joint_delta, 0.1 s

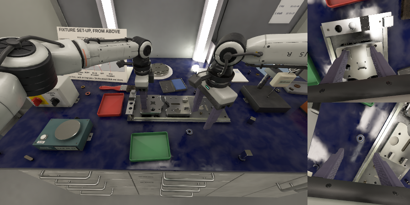R joints 110 40 -112 105 -77 78 -46, 448 -182 101, 0 0 -100, 96 28 0, 76. L joints 96 2 -111 50 108 -78 133, 583 43 50, 0 0 -100, 100 -2 0, 58. Torso joints 375. Base. Head 0 46. Camera 151 0 486, 70 0 -72, 0 -100 0

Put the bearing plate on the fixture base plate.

R499500500499500500499500 L495502502499499505492490 B500500500
